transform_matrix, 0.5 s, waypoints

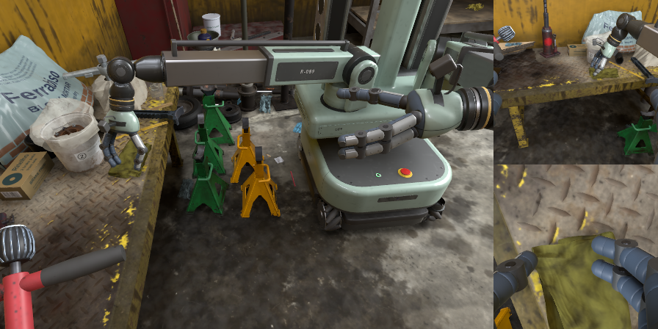R 289 -863 492, 34 -20 -92, -30 -95 10, 47, tips 0 -42 146, 12 22 147, -12 22 147. L 540 -370 759, -27 -95 -18, -96 28 0, 126, tips 0 75 145, 12 -74 147, -12 -74 147. Camera 916 -546 1024, -73 3 -68, 8 100 -4
right matrix: 0.888 -0.304 0.345 0.289 -0.246 -0.948 -0.203 -0.863 0.388 0.095 -0.917 0.492; gripper: 0.047; thumb: 0.000 -0.042 0.146; index: 0.012 0.022 0.147; middle: -0.012 0.022 0.147
left matrix: -0.050 -0.961 -0.273 0.540 -0.170 0.278 -0.946 -0.370 0.984 0.000 -0.177 0.759; gripper: 0.126; thumb: 0.000 0.075 0.145; index: 0.012 -0.074 0.147; middle: -0.012 -0.074 0.147

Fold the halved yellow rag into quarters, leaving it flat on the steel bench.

right matrix: 0.917 -0.169 0.363 0.292 -0.119 -0.981 -0.156 -0.866 0.382 0.100 -0.919 0.489; thumb: 0.000 -0.042 0.145; middle: -0.012 0.021 0.147
